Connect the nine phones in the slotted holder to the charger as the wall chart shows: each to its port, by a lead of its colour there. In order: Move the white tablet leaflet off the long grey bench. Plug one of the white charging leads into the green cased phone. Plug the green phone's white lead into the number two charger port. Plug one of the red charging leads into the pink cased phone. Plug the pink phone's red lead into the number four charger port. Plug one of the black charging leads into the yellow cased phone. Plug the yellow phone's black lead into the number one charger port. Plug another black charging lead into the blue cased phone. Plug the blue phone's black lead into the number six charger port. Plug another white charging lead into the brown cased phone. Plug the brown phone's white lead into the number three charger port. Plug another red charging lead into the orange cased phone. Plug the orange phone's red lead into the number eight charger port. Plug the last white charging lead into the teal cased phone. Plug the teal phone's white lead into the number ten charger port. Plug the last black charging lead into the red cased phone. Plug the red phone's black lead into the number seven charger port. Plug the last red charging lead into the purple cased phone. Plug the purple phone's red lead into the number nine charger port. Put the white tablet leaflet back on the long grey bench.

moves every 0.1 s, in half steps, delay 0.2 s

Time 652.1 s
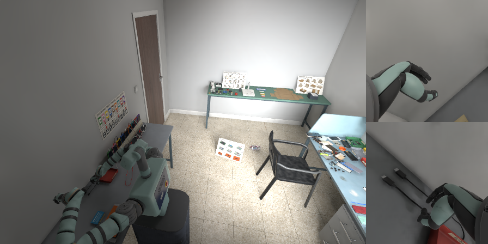C533 R301834513498600492403501525008t514525590i515554591m505536563e383758545 L316745414467594508592534481028t513481604i517440606m504440605e376721335

hold
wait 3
Rt500505500i500496500
hold
Ri500496500
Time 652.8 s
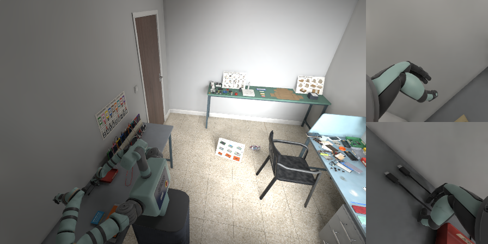C533 R301837513498600492403500526007t514525590i515554591m505536563e383760545 L316745414467594508592534481028t513481604i517440606m504440605e376721335

Ri500495500
Rt500502500
Ri500495500
Rt500503500i501495500
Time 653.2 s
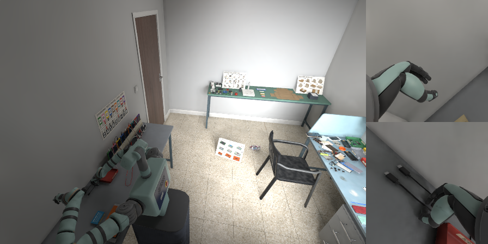C533 R301837513498600492403500526000t514530590i515548592m505536563e383760545 L316745414467594508592534481028t513481604i517440606m504440605e376721335

R503500500t500503500
R503504500t500504500i501495499
R504506501t500504500i500495499
R504508501
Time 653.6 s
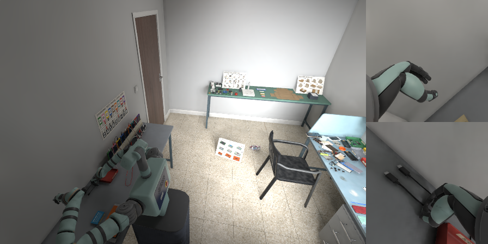C533 R301837513498600492403500526000t515532590i516544592m505536563e383760545 L316745414467594508592534481028t513481604i517440606m504440605e376721335

Rt500501499i500498499
R504510501t501504498i501496497m500500498
Rm501500497
hold
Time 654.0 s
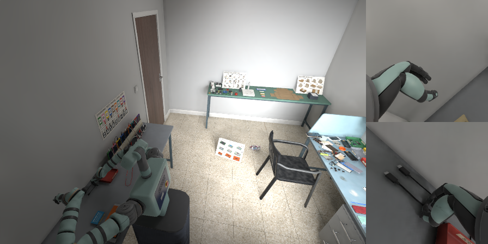C533 R301837513498600492403500526000t514532590i516543592m505536563e383760544 L317745413467594508592534481028t513481604i517440606m504440605e376721335

Rm500500497
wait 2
R503492500m500500497
R502486497
R502476491i501495498
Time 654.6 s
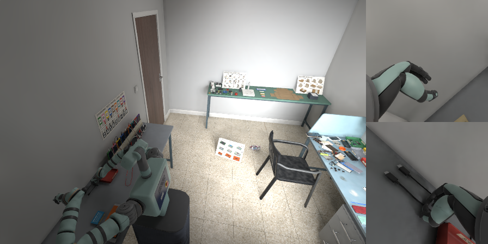C533 R301837513498600492403500526000t515533590i516544591m505537558e383760545 L316745413467594508592534481028t513481604i517440606m504440605e376721335

R504466485m500501498
R504454473
R503442461
R502436456
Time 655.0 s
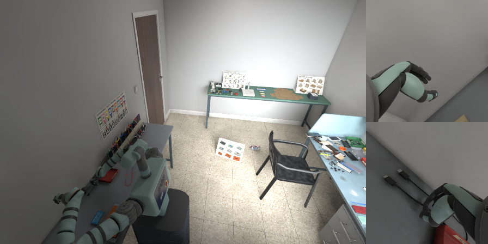C533 R301832511498600492403500526000t515532591i516543592m505537555e382756545 L316745414467594508592534481028t513481604i517440606m504440605e376721335

R501436450
R500446442500498500500e481470472
R499456430500496500500e477476461
R499472420498494499500e477492451
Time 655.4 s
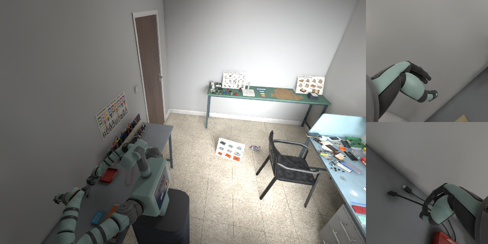C533 R301819500498600492403500525000t515532591i517543592m505538554e379749542 L316745414467594508592534481028t513481604i517440606m504440605e376720335

R500486413498492499500e478502444
R500492413500492500500e479506437
R500494413500492500500e481508434
R498492412499490502500e485508432
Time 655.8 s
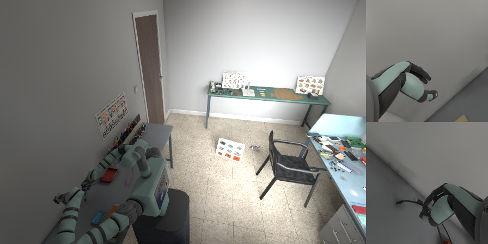C533 R300814482499600491402501521000t515532591i517543592m505538554e374748530 L316745414467594508592534481028t513481604i517440606m504440605e376721335

R500492413499490502500e488508432
R500494413499492502500e490508426
R500494413499492502500
R500492413500492503500
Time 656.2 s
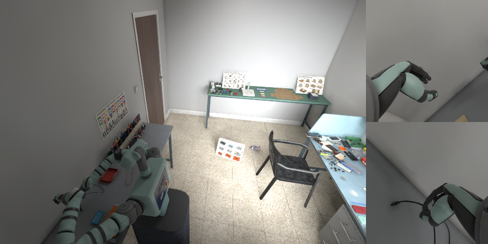C533 R299813462500600491401501514000t515532591i517543592m505538554e371749515 L316745413467594508592534481028t513481604i517440606m504440605e376721335

R502496414502492501500
R508504422500492500500
R514512434499492502500
R525528459
